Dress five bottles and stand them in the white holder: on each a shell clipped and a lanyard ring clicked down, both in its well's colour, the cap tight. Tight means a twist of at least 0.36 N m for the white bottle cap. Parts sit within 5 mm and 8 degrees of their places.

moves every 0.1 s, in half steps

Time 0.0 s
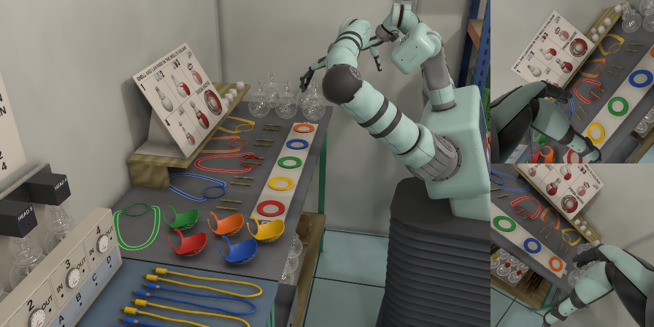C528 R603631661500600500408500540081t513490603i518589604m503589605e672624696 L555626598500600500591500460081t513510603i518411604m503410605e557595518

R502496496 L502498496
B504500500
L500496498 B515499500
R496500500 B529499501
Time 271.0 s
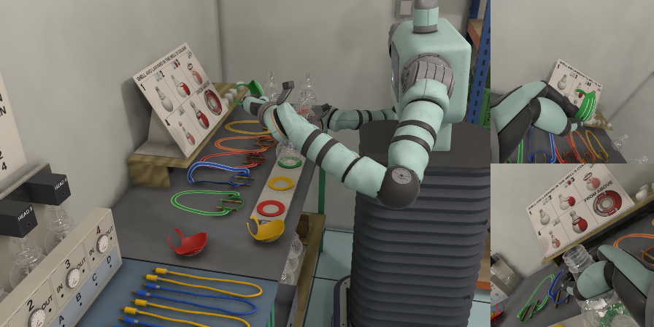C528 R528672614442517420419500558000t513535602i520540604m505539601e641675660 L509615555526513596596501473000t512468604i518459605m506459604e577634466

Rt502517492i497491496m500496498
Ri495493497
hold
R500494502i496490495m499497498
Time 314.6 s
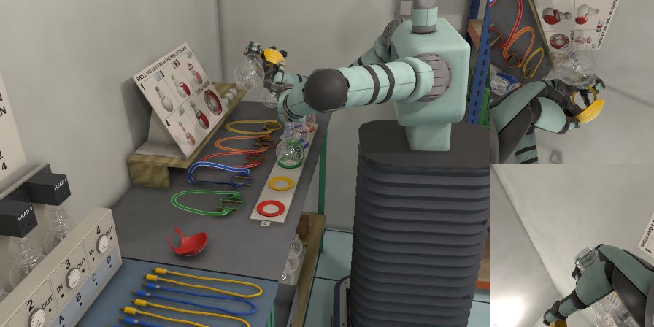C528 R510595620519435426406466506023t513491604i517529562m505525564e586654679 L524605598512430571534436431000t507464603i520460605m506455605e543588488

hold
Lt507478490i498505498
L504498500502498502500
L506500502506488504500
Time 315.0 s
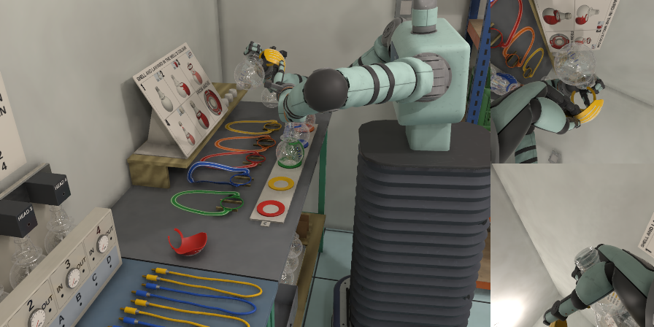C528 R510595620519435426406466506023t513491604i517529562m505525564e586654679 L525605597512430570535437431000t507464603i519459605m506455605e543588488

L508500504508480506500
L500500504504484504500t506479490i498507497
L492500505500492500500
L490498507
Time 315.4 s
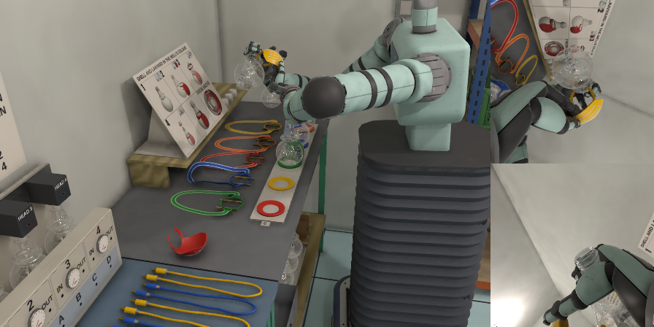C528 R510595620519435426406466506023t513491604i517529562m505525564e586654679 L524606598506428569544440434000t507464603i519459605m506455605e542592488

L491500509
L494500508500498500500
L496500506
L500498504
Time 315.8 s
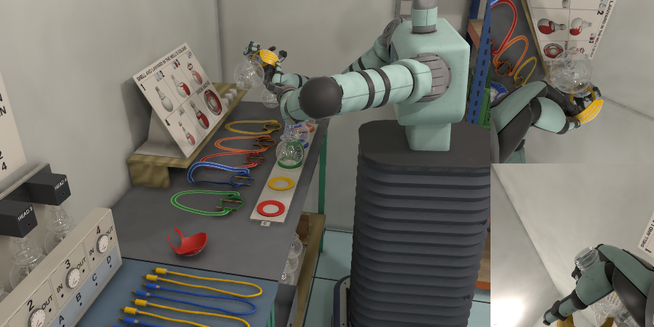C528 R510595620519435426406466506023t513491604i517529562m505525564e586654679 L521606600505428569545440434000t507464603i519459605m506455605e540593490

L502496502498500500500
L504496500
hold
L502498500
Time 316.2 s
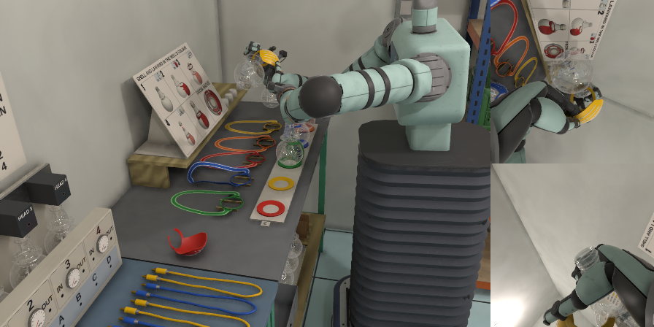C528 R510595620519435426406466506023t513491604i517529562m505525564e586654679 L522606600505429570545439435000t507464603i519459605m506455605e540592490

L500498504
L498500508498498498500
L496500506494492496500
L496502504490488495500
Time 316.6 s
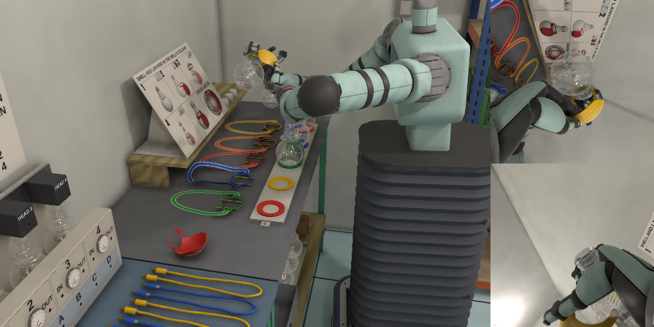C528 R510595620519435426406466506023t513491604i517529562m505525564e586654679 L521607601503430571545438436000t507464603i519459605m506455605e540592491

L494502506488486493500
L492500505488484493500
L492502507486482493500
L492502507484482493500
